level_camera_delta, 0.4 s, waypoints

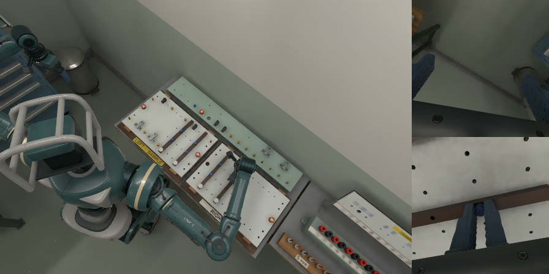R 229 1033 245, 1 100 0, 66 -1 75, 12. L -581 853 636, 0 100 0, -94 0 34, 110. Base. Camera 1047, 8 91 40, 100 -9 0

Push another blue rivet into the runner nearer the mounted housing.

R500499500500500500515 L500500500 B500500500
